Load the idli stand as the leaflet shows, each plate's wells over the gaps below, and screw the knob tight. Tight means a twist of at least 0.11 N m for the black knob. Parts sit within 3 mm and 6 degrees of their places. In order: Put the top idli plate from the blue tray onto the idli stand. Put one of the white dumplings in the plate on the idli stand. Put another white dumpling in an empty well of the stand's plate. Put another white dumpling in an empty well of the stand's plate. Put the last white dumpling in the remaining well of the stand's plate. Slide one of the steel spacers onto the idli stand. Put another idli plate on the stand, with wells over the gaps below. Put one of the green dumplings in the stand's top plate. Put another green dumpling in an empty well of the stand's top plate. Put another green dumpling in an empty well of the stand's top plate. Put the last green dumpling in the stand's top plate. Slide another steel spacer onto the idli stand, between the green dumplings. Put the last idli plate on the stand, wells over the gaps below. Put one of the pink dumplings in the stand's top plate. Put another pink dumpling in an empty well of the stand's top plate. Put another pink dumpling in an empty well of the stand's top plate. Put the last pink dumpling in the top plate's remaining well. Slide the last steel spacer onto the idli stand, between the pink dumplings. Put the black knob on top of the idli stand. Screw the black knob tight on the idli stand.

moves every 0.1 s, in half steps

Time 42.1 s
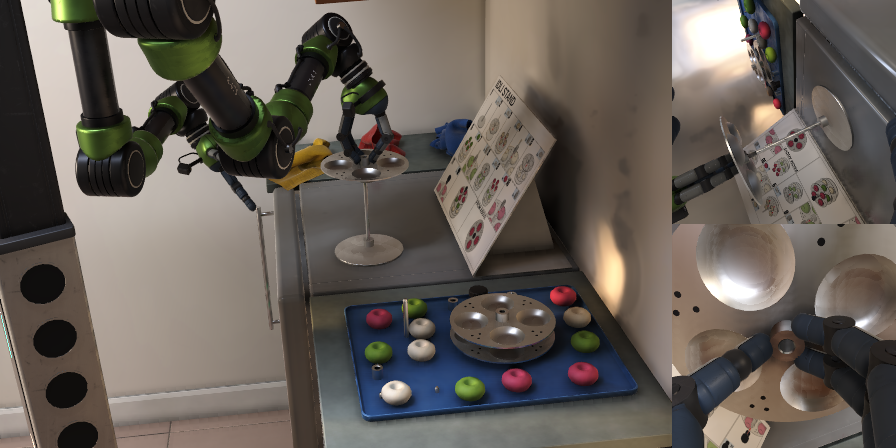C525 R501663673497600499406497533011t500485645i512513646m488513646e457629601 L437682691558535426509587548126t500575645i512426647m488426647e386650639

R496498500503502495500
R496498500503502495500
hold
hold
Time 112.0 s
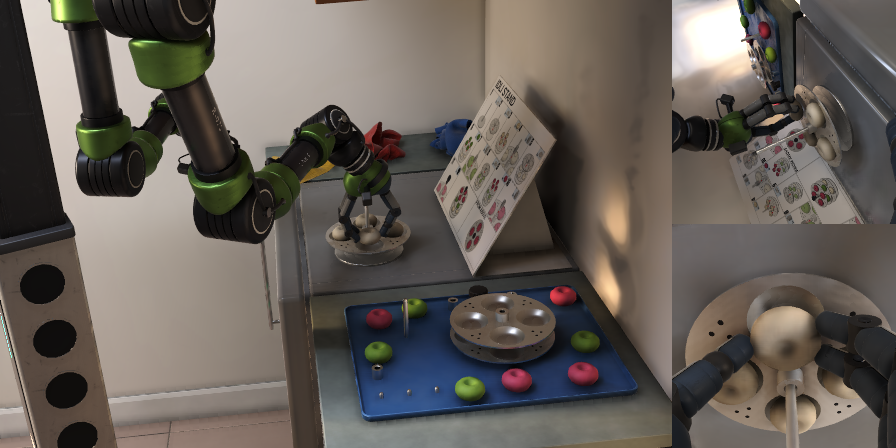C525 R501698661500599511400500494037t500472646i512527647m488526647e449644575 L437682691558535426509587548126t500575645i512426647m488426647e386650639

hold
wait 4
R500498496
hold
hold
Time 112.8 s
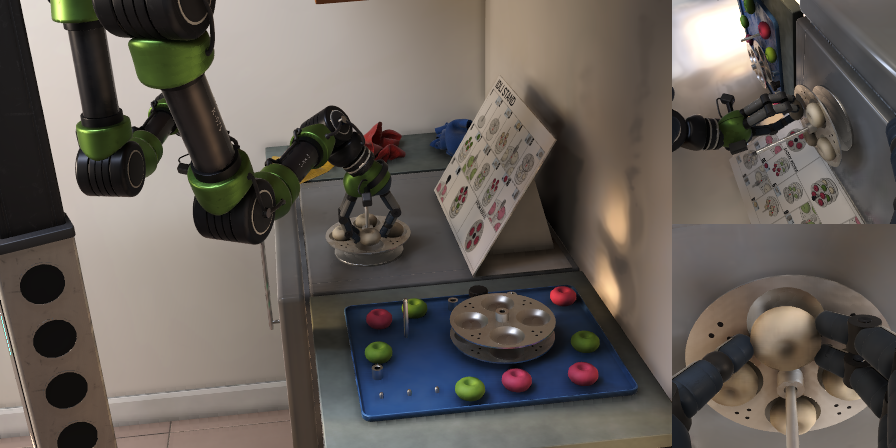C525 R501698661500599511400500494037t500472646i512527647m488526647e449644574 L437682691558535426509587548126t500575645i512426647m488426647e386650639

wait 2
R499502497
R499506497
R499508497
R499510497
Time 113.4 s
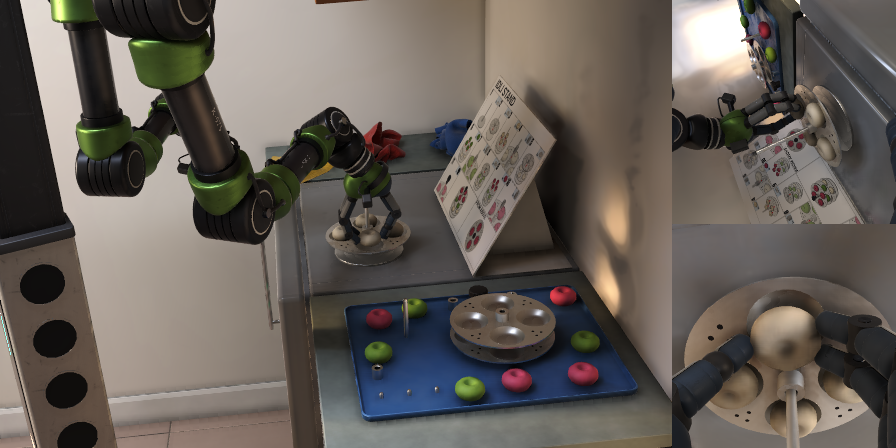C525 R501699661500599511400500494037t500472646i512527647m488526647e449644574 L437682691558535426509587548126t500575645i512426647m488426647e386650639

hold
R498506499
hold
hold
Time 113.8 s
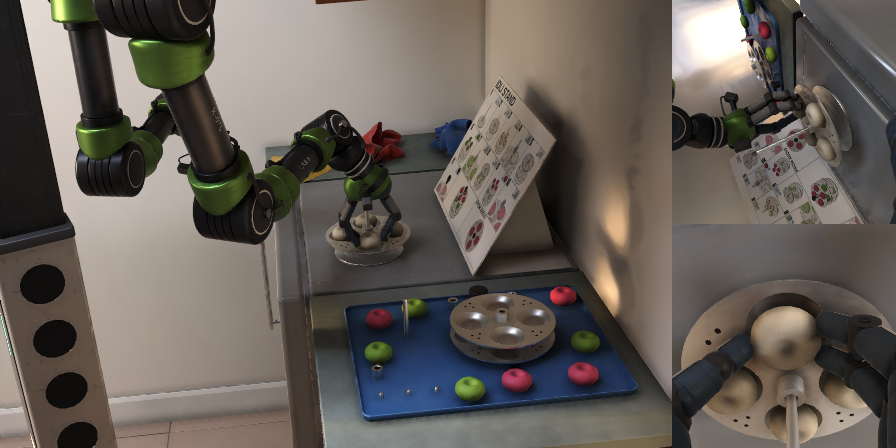C525 R501700661500599511400500494037t500472646i512527647m488526647e449644574 L437682691558535426509587548126t500575645i512426647m488426647e386650639

hold
hold
Rt500503499i500498500m500499500
Rt500499500i500499500m500499500
Rt500498500i500502500m500502500
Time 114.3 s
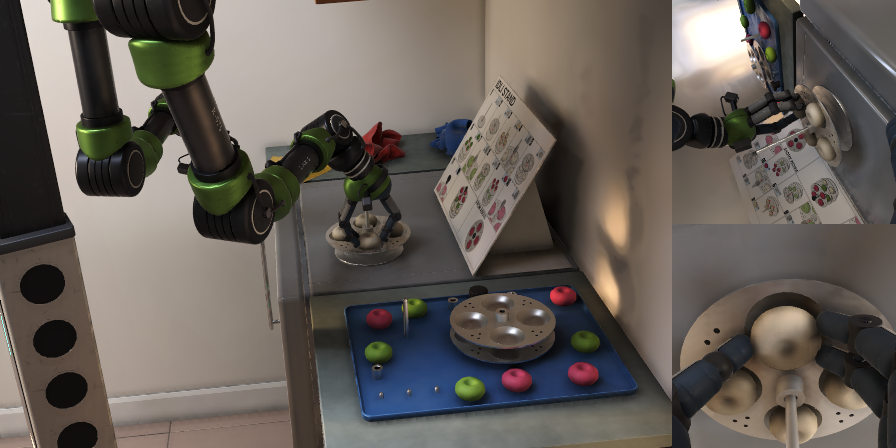C525 R501700661500599511400500494039t500472646i512528647m488527647e449644574 L437682691558535426509587548126t500575645i512426647m488426647e386650639

Rt500497500i500503500m500503500
Rt500496500i500504500m500505500
Rt500494500i500506500m500506500
Ri500504500m500505500
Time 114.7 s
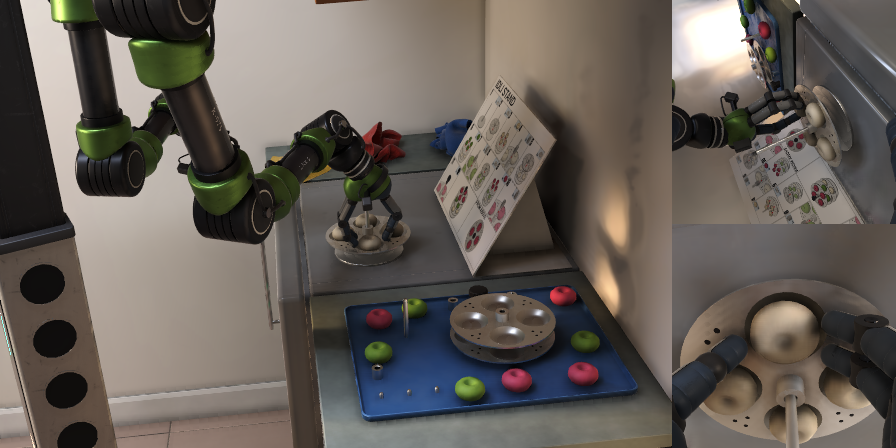C525 R501700661500599511400500494048t500467646i512532647m488532647e449644574 L437682691558535426509587548126t500575645i512426647m488426647e386650639

hold
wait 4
R499490497
R500480496
R499464495
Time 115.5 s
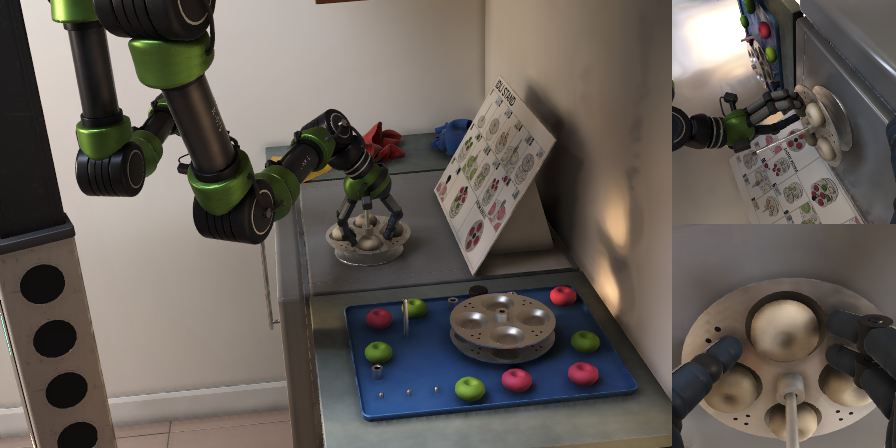C525 R501699661500599511400500494052t500465646i512534647m488534647e449644574 L437682691558535426509587548126t500575645i512426647m488426647e386650639

R498450492t500501500
R499442483
R499442471i500499500m500499500
R498450448497502501500t500504499i500496499m500497499
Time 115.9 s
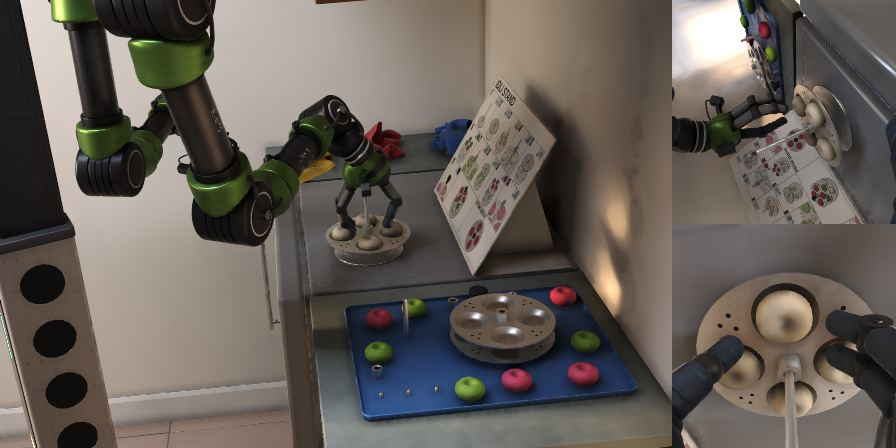C525 R501691659500599511400500494051t500466646i512534647m488534647e449645573 L437682691558535426509587548126t500575645i512426647m488426647e386650639

R497458426497504501500t500503500i500497500m500497500
R498470401496506500500t500504500
R498478382496506500500i500497500m500497500
R499488369496506500500t500503500i500498500m500498500
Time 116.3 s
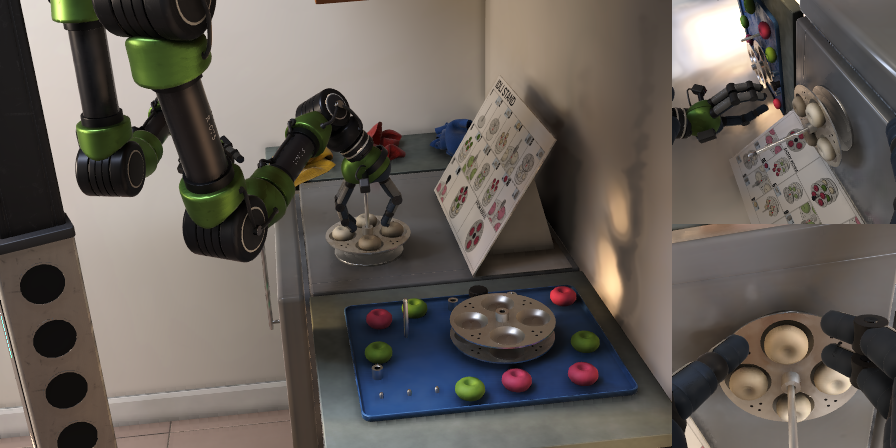C525 R501686646500600509400500497044t500469646i512531647m488531647e446647564 L437682691558535426509587548126t500575645i512426647m488426647e386650639

R499494365496506500500t500504499i500497499m500497499
R500498363495506501500t500502500i500499500m500499500
R499500365495506501500t500504499i500497500m500497500
R499502365495506501500t500501500i500500501m500500501
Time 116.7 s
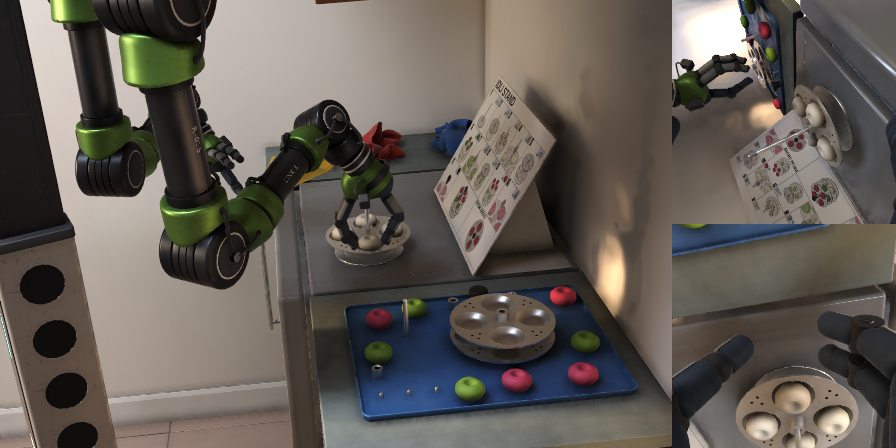C525 R501685625500600507400500500039t500472645i512528646m488529646e439650549 L437682691558535426509587548126t500575645i512426647m488426647e386650639

R500504363496506500500t500503499i500498500m500498500
R500504363496506500500t500501500i500497500m500497500
R497504363494506499500t500502500i500498500m500498500
R497504363494506499500t500502500i500497500m500497500
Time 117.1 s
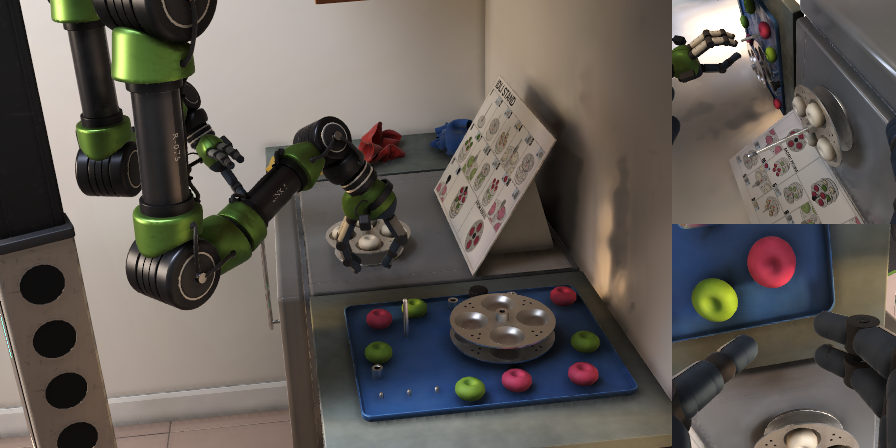C525 R501686604500600505400500503034t500475645i512526647m488526646e430649537 L437682691558535426509587548126t500575645i512426647m488426647e386650639

R498506366494506499500t500500501i500499500m500499500
R498508371496506500500t500502500i500497500m500497500
R499508381496506500500t500502501i500497500m500497500
R501512393496506500500t500502500i500498500m500498500
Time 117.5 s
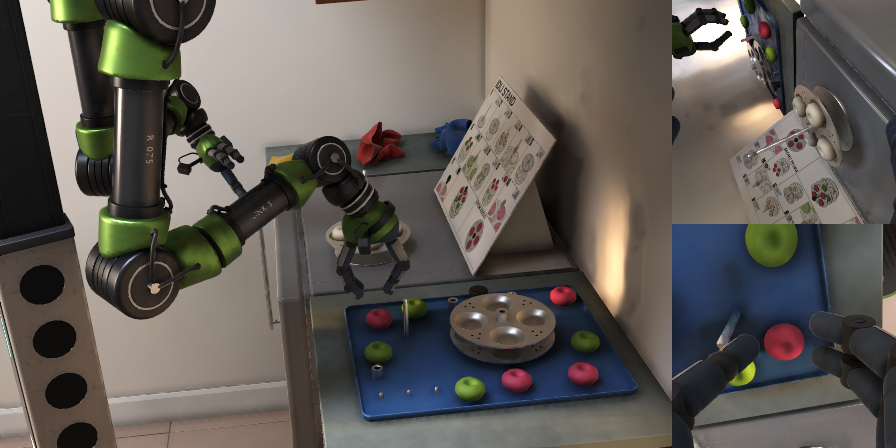C525 R501687584500600503400500506030t500476645i512523647m488524646e418646529 L437682691558535426509587548126t500575645i512426647m488426647e386650639

R502516406t500503499i500497499m500498499
R501524417496504500500t500501500i500499500m500499500
R499530423t500503499i500497499m500498499
R500540430t500501501i500498501m500498501
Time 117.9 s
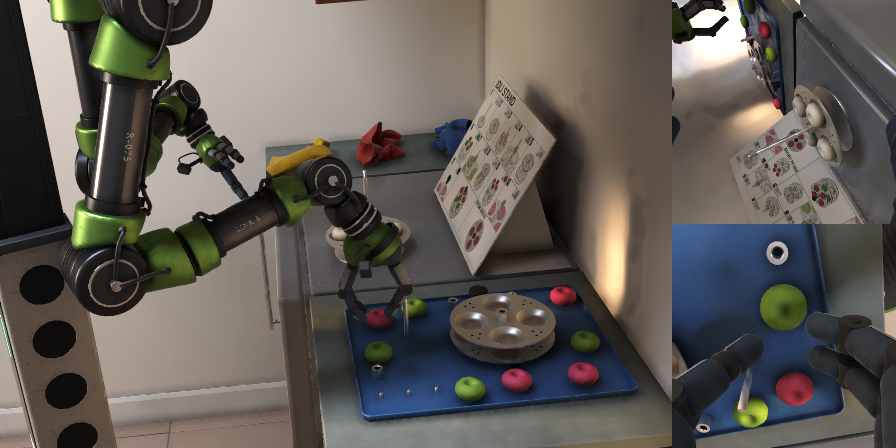C525 R501690570500600501400500508026t500479645i512521646m488522646e409644530 L437682691558535426509587548126t500575645i512426647m488426647e386650639

R499550439498502499500t500501500i500499500m500499500
R499556451t500502500i500498500m500498500
R497560461t500499500i500499500m500499500
R498550473t500499500i500500501
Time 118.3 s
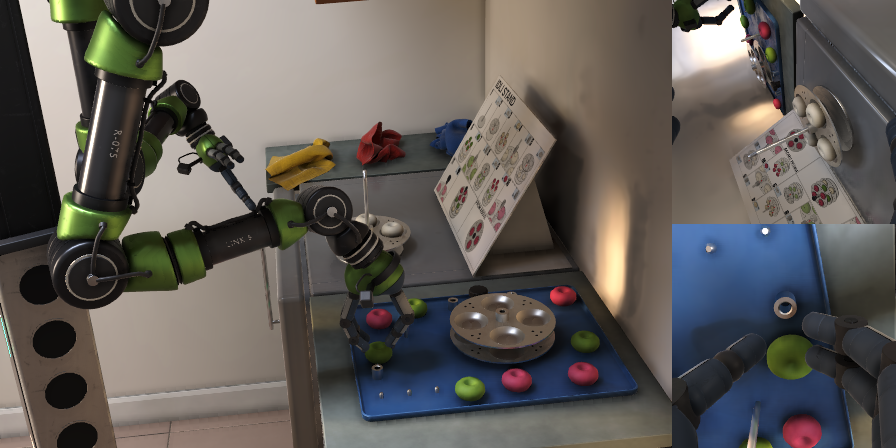C525 R501699562500600500400500509023t500480645i512519646m488520646e403643533 L437682691558535426509587548126t500575645i512426647m488426647e386650639

R499538483i500501500
R499522490
hold
hold
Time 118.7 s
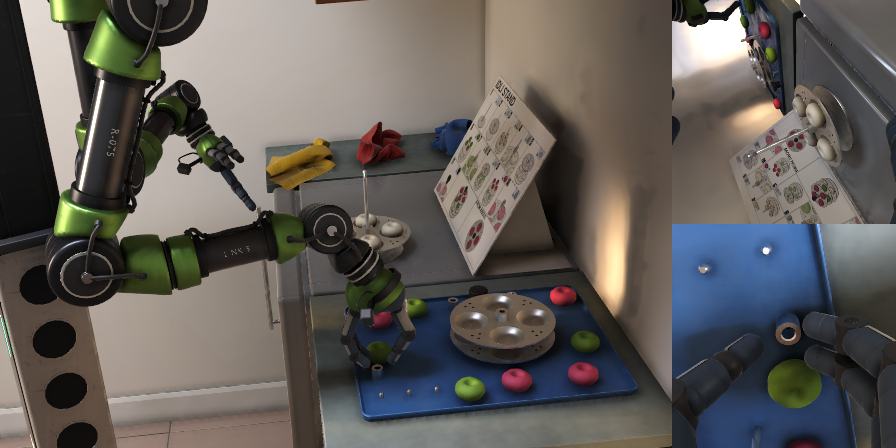C525 R501703559500600500400500509024t500479645i512520646m488520646e402642534 L437682691558535426509587548126t500575645i512426647m488426647e386650639

hold
R498500499
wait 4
R500500500
hold
hold
R499502502
R499506502
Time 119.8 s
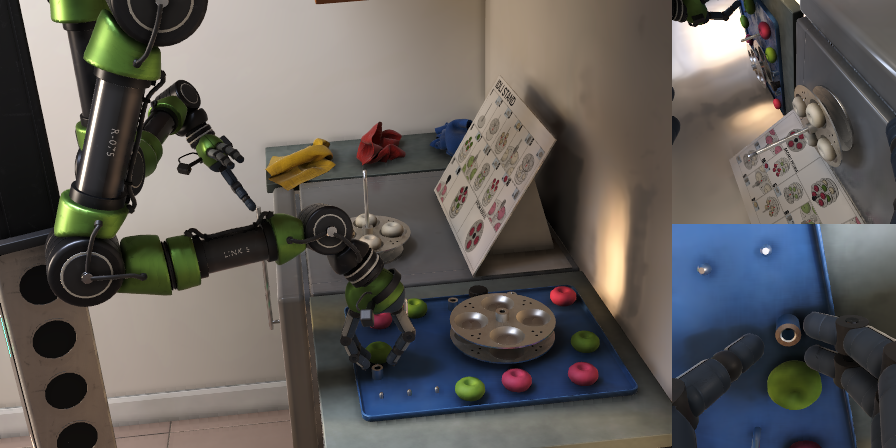C525 R501704560500600500400500509025t500479645i512520646m488520646e402642534 L437682691558535426509587548126t500575645i512426647m488426647e386650639

R498510503
R499514502
R499514502
R500516500
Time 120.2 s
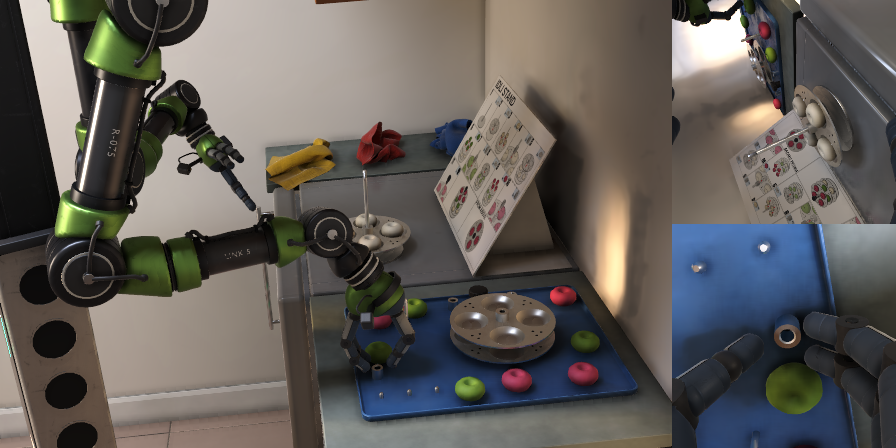C525 R501706560500600500400500509025t500479645i512520646m488520646e402642533 L437682691558535426509587548126t500575645i512426647m488426647e386650639

R500514500
R500514500
R498514499
R498512499
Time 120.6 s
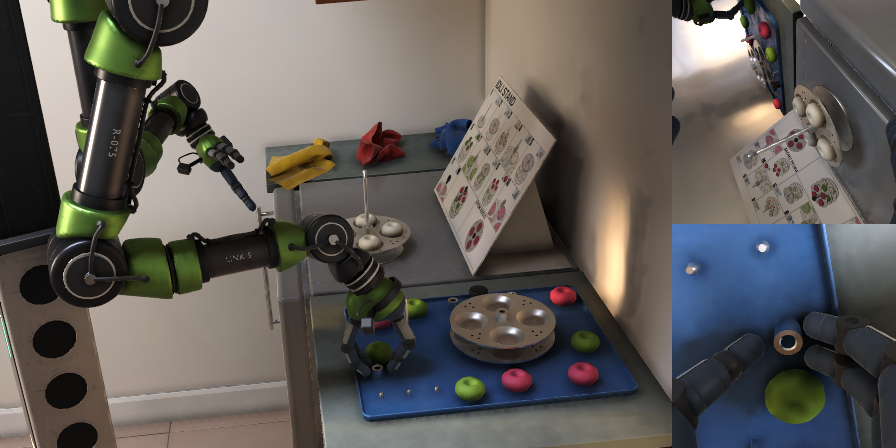C525 R501708560500600500400500509025t500479645i512520646m488520646e403643533 L437682691558535426509587548126t500575645i512426647m488426647e386650639

hold
hold
hold
Rt500501500i500499500m500499500
R500500500t500504500i500496500m500496500
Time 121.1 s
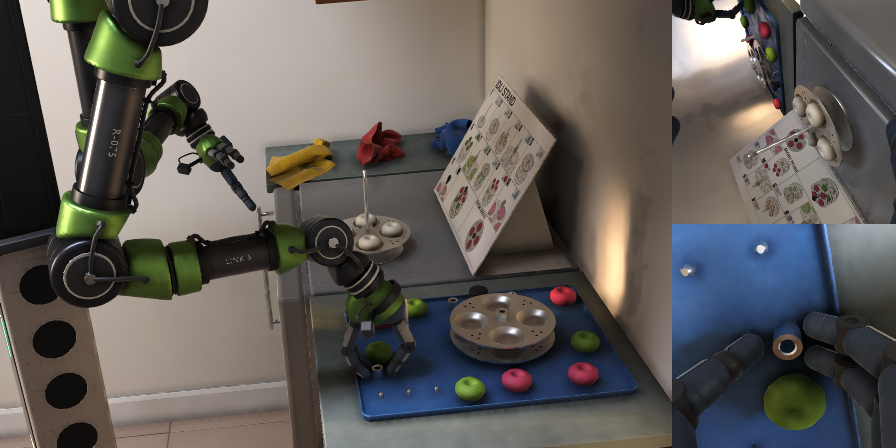C525 R501709560500600500400500509024t500479645i512520646m488520646e403643533 L437682691558535426509587548126t500575645i512426647m488426647e386650639

hold
Rt500504500i500496500m500496500
Rt500504500i500496500m500496500
Rt500504500i500496500m500496500
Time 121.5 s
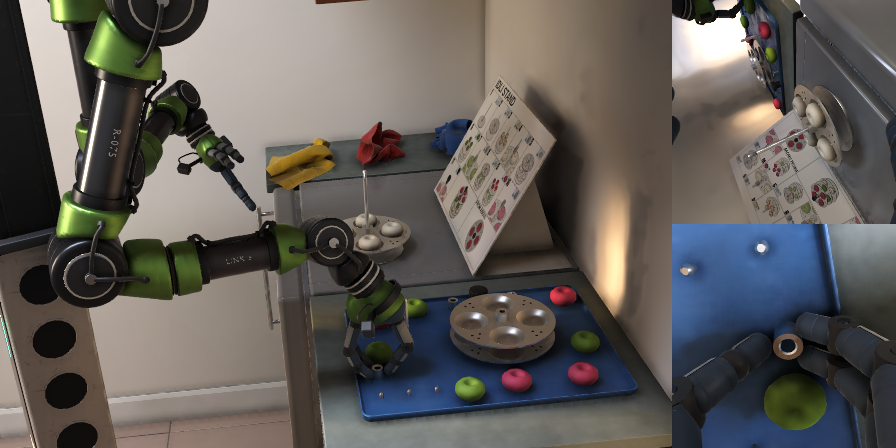C525 R501709560500600500400500509014t500484645i512515646m488515646e403643533 L437682691558535426509587548126t500575645i512426647m488426647e386650639

Rt500504500i500496500m500496500
Rt500504500i500495500m500496500
Rt500499500i500501500m500496500
Ri500501500m500495500
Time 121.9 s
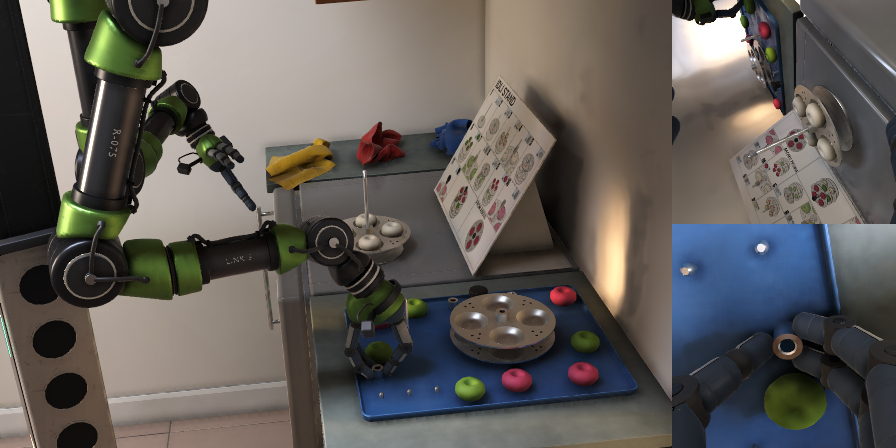C525 R501709560500600500400500509011t500485646i512514647m488511647e403643533 L437682691558535426509587548126t500575645i512426647m488426647e386650639

Rm500495500
Rm500495500
Rm500495500
Rt500504499i500496499m500498499
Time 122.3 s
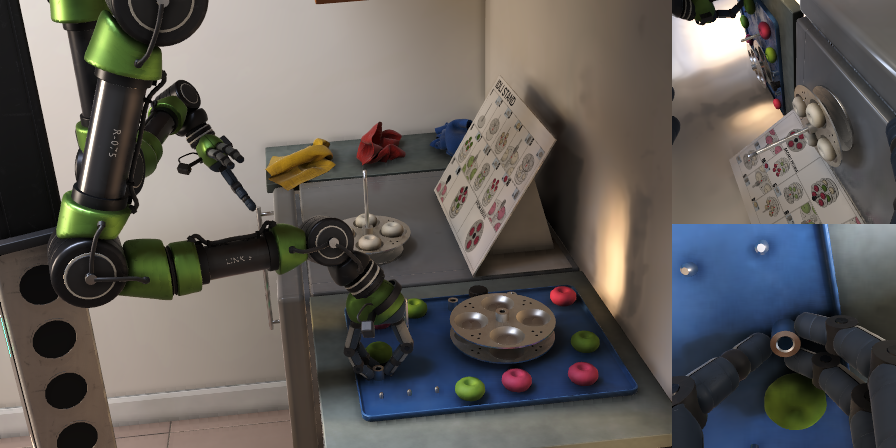C525 R501709560500600500400500509010t500484645i512515647m488506647e403643533 L437682691558535426509587548126t500575645i512426647m488426647e386650639

hold
Rt500504499
Rm500499499
Ri500496499
hold
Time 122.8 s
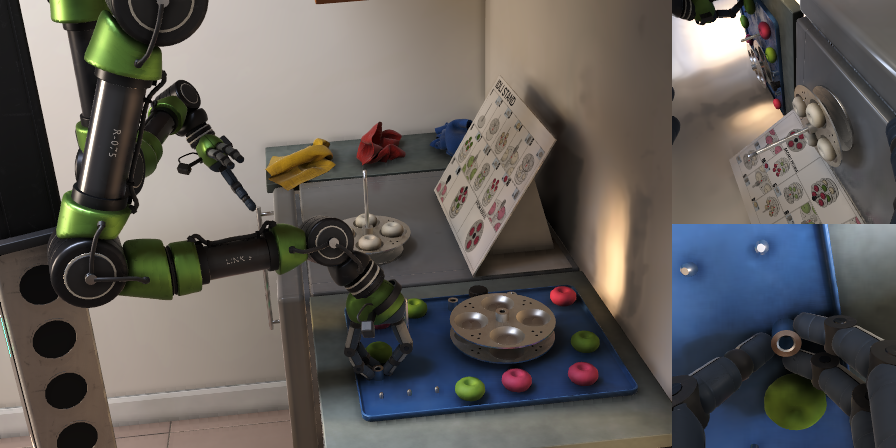C525 R501709560500600500400500509007t500486645i512514647m488506646e403643533 L437682691558535426509587548126t500575645i512426647m488426647e386650639

hold
R498492499
R498482499
R498464499
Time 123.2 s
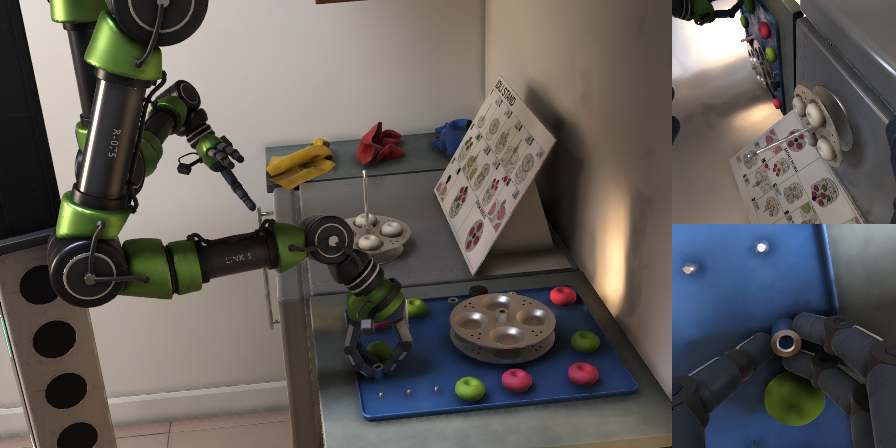C525 R501708560500600500400500509007t500486645i512514647m488506646e403642533 L437682691558535426509587548126t500575645i512426647m488426647e386650639

R499448502
R501434514t500503499
R501426529500502500500
R500428547i500495498
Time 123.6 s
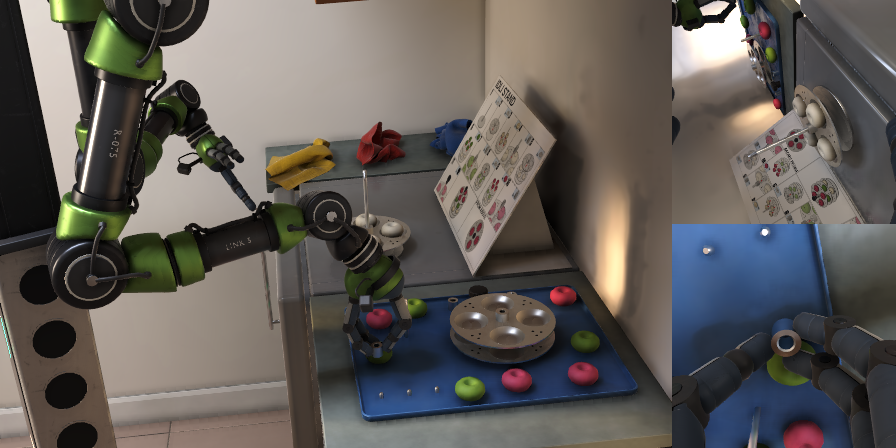C525 R501698563500600500400500510007t500486645i512514647m488506646e403643532 L437682691558535426509587548126t500575645i512426647m488426647e386650639

R499434560499504502500
R498440578499504502500
R499444592499504502500t500504499
R501446608499504502500
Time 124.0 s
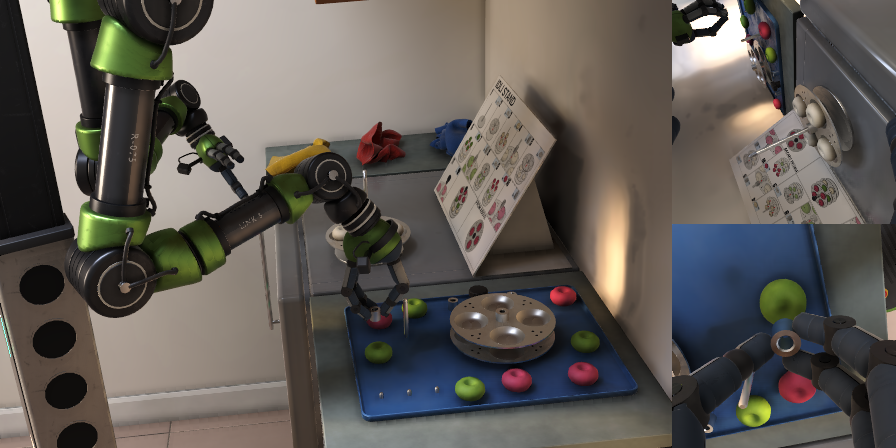C525 R501688575500600499401500512007t500486645i512514647m488506646e412645529 L437682691558535426509587548126t500575645i512426647m488426647e386650639

R502446618501506503500
R501446624501506503500
R499444627501506503500
R497444626499506502500
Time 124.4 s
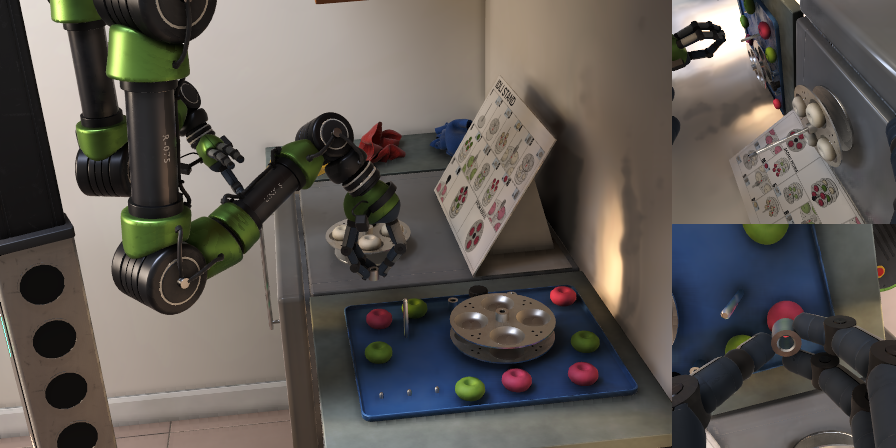C525 R502680594499600499401499515006t500486645i512514647m488506646e427649535 L437682691558535426509587548126t500575645i512426647m488426647e386650639

R497442626499506502500
R494442627499506502500
R493442629501506503500
R493444629501506503500
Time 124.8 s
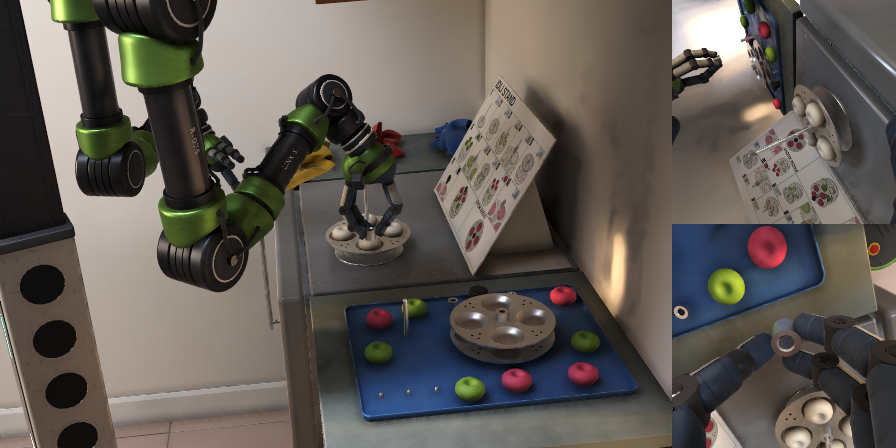C525 R501672614498600498402499518006t500486645i512514647m488506646e440650550 L437682691558535426509587548126t500575645i512426647m488426647e386650639

R493448629501506503500
R495454625
R495460622500504500500
R496468621500504500500
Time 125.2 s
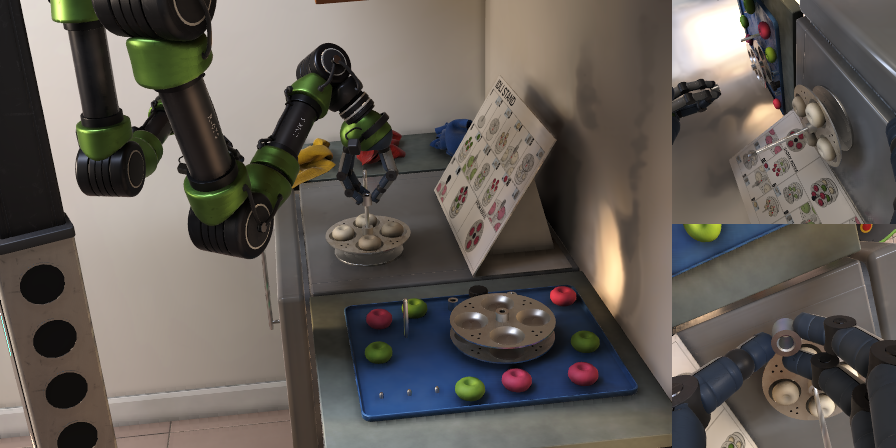C525 R501665634498600498402498521006t500487645i512514647m488506646e448646567 L437682691558535426509587548126t500575645i512426647m488426647e386650639

R497476622
R500484621
R499492618
R501496608
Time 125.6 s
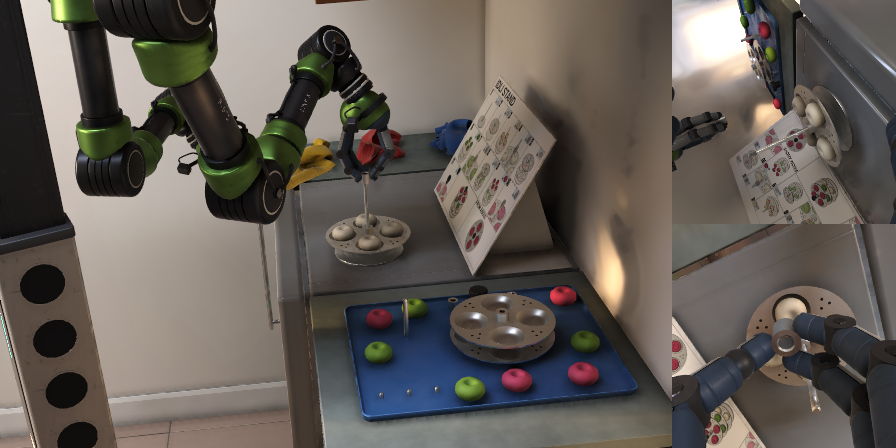C525 R501663654497600497402498522006t500487645i512514647m488506646e453640583 L437682691558535426509587548126t500575645i512426647m488426647e386650639

R499498595
R500498579
R499498564
R498502555
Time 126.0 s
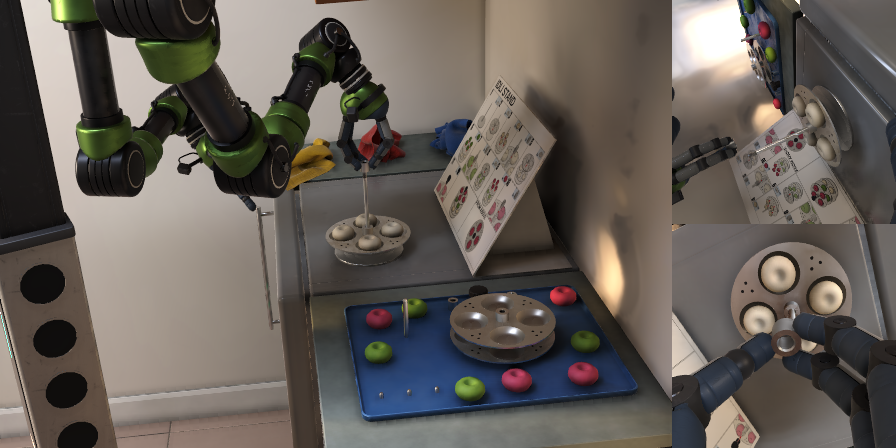C525 R501663666497600497402498522006t500487645i512514647m488506646e455634594 L437682691558535426509587548126t500575645i512426647m488426647e386650639

R500506547
R500508539
R499508532
R498506520
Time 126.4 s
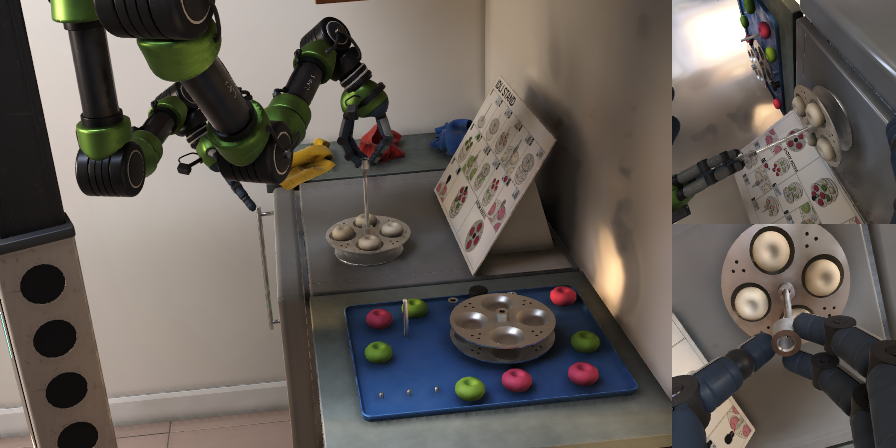C525 R501664673497600497402498522006t500487645i512514647m488506646e456630599 L437682691558535426509587548126t500575645i512426647m488426647e386650639

hold
hold
hold
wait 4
R499498495
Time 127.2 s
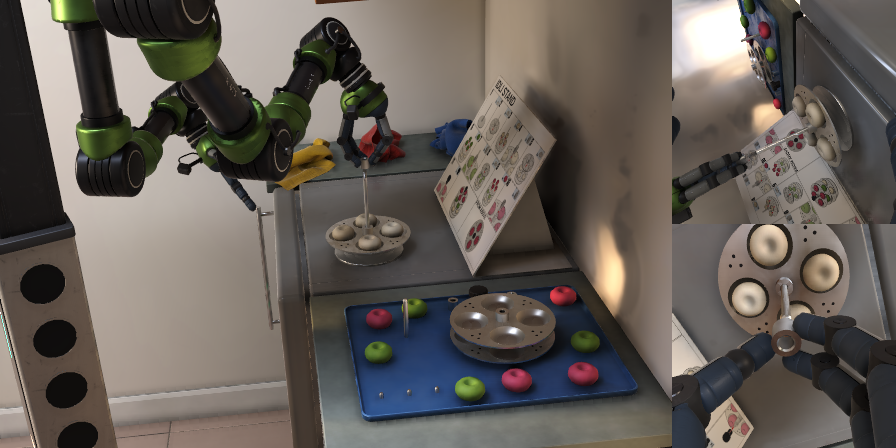C525 R501664674497600498402498522006t500487645i512514647m488506646e456630600 L437682691558535426509587548126t500575645i512426647m488426647e386650639

hold
hold
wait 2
R498498499
R497500501
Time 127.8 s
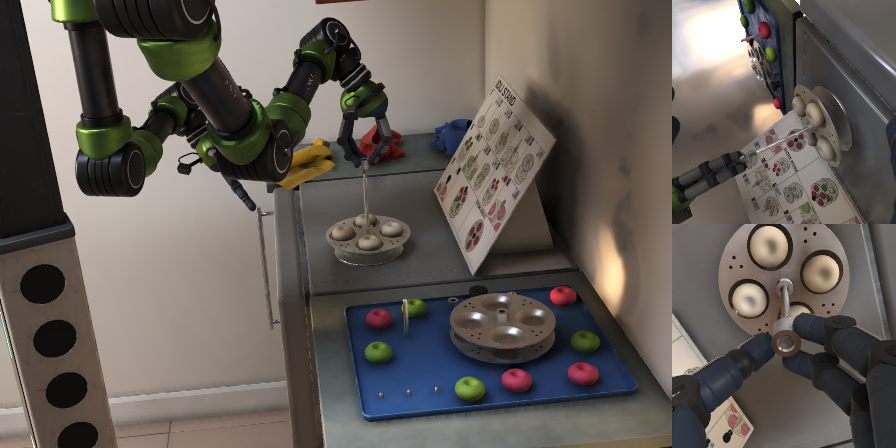C525 R501664674497600498402498522006t500487645i512514647m488506646e456630600 L437682691558535426509587548126t500575645i512426647m488426647e386650639

R496502502
hold
hold
hold
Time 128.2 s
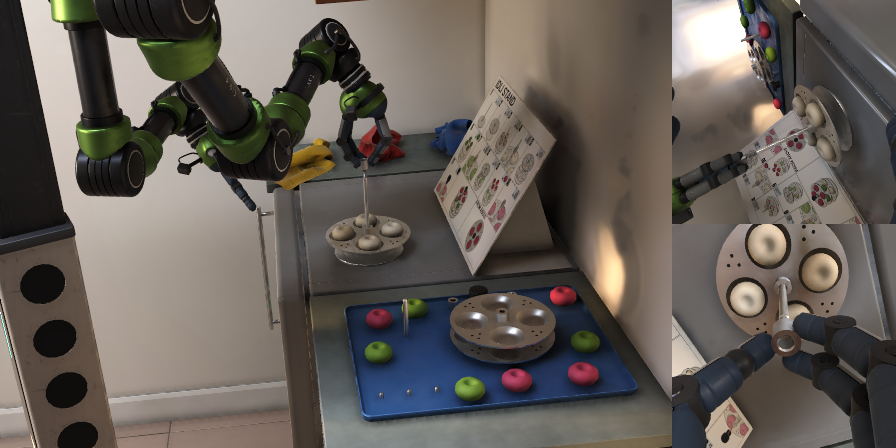C525 R500665674497600498402498522006t500487645i512514647m488506646e456630600 L437682691558535426509587548126t500575645i512426647m488426647e386650639

hold
R499500497
R500504496
R499506497
R499508497
R498508496
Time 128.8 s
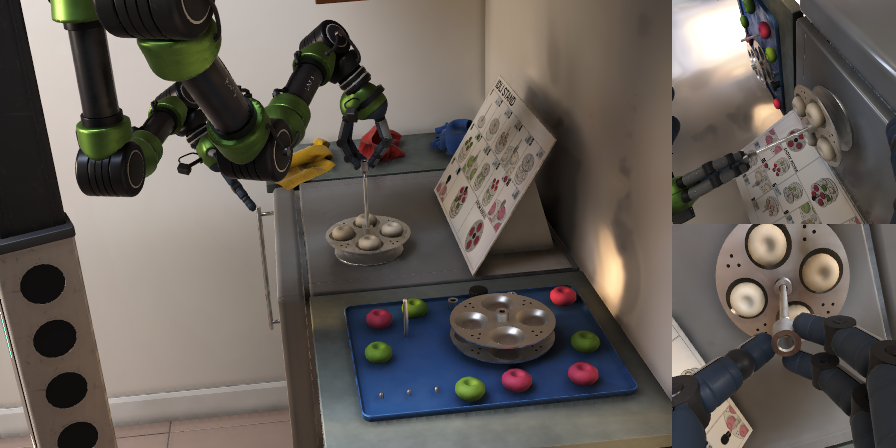C525 R500666674497600498402498522006t500487645i512514647m488506646e456630600 L437682691558535426509587548126t500575645i512426647m488426647e386650639

R498508496
R498510496
R499510497
R499512497
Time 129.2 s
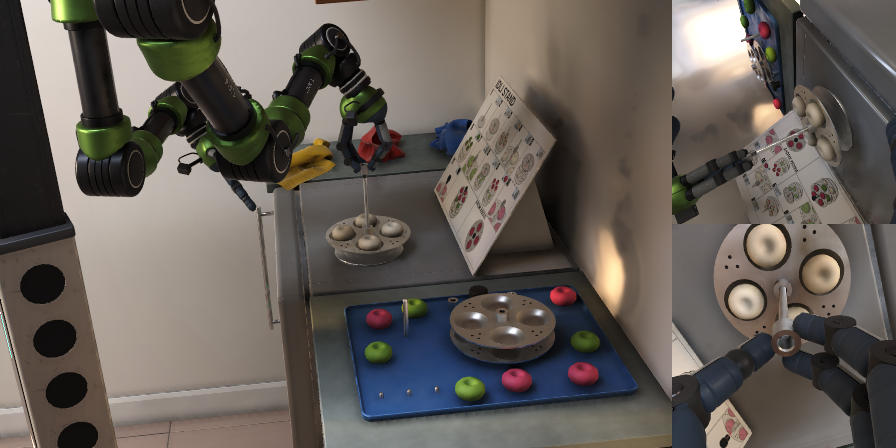C525 R500668674497600498402498522006t500487645i512514647m488506646e456630600 L437682691558535426509587548126t500575645i512426647m488426647e386650639

R501514498
R499514497
R499514497
R499514497
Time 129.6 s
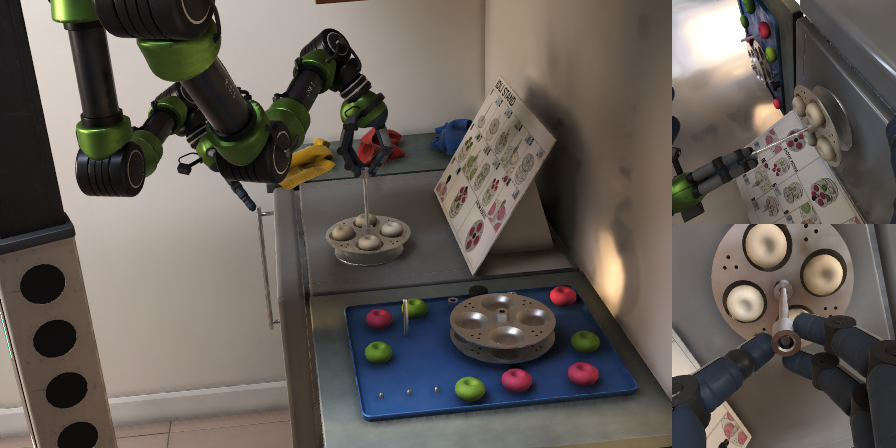C525 R500670674497600498402498522006t500487645i512514647m488506646e456630599 L437682691558535426509587548126t500575645i512426647m488426647e386650639

R499514497
R499514497
R499514497
R499514497
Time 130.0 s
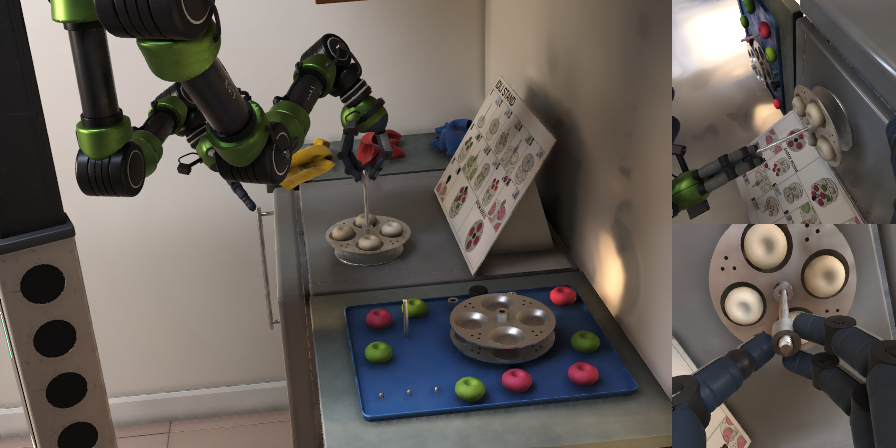C525 R500672674497600498402498522006t500487645i512514647m488506646e456631599 L437682691558535426509587548126t500575645i512426647m488426647e386650639

R499514497
R498514496
R498514496
R498516496
